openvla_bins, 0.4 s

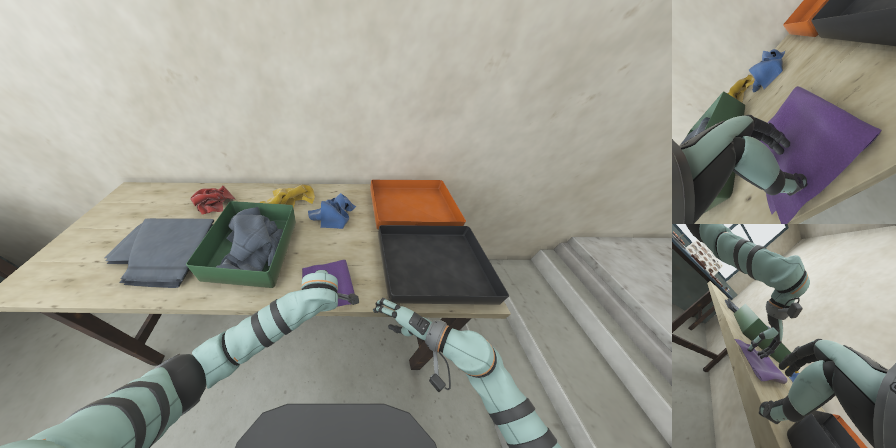R 126 242 577, -47 29 83, -60 -79 -7, 48, tips 12 9 104, 18 70 105, 3 70 105. L -36 201 661, 0 71 70, 15 69 -71, 40, tips 13 -13 104, 18 -66 105, 4 -65 105. Base. Head 0 40. Camera 1428, 0 -71 -70

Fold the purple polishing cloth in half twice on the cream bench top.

128 128 128 128 128 128 153 128 128 128 128 128 128 128 128 128 127 132 133 128 128 128 127 128 128 128 128 128 128 128 128 128 128 128 128 128 128
